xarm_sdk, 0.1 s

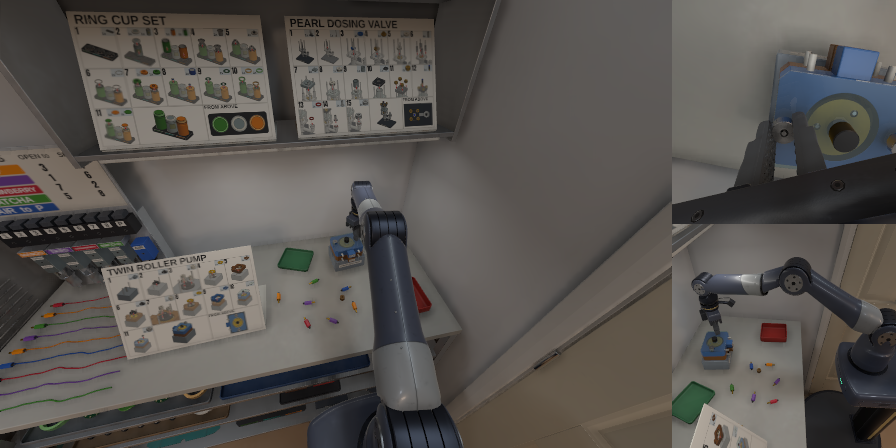R 714 -106 134, -1 0 -100, -51 86 0, 18. Base. Camera 26 135 774, 77 -16 -62, -20 -98 0
arm.set_servo_cartesian([714.5, -106.3, 133.6, 179.9, -0.5, -149.4])
arm.set_gripper_position(142)
base.move(0.0, 0.0, 0.0)

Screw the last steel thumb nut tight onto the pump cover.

arm.set_servo_cartesian([714.6, -106.1, 133.9, 179.7, -0.3, -121.9])
arm.set_gripper_position(258)
base.move(0.0, -0.1, 0.0)
